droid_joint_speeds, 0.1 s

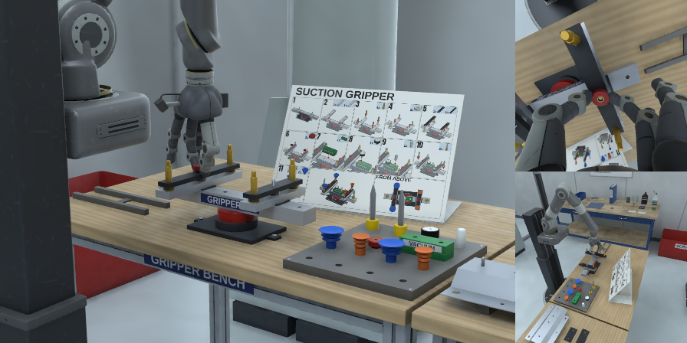R joints 12 34 25 126 -37 29 -35, 483 80 133, 1 3 -100, 45 89 3, 24, tips 0 -26 175, 30 94 176, 0 22 178, -30 95 176. Torso joints 940. Base. Camera -924 -1084 555, 79 57 -24, 58 -81 -1

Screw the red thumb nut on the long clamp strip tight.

[0.00, 0.00, 0.00, 0.00, 0.00, 0.00, 0.00, 0.82, 0.000, -0.011, 0.001, 0.000, 0.000, 0.000, 0.000, 0.021, 0.002, 0.000, 0.000, 0.000, 0.000, 0.000, 0.000, 0.00]
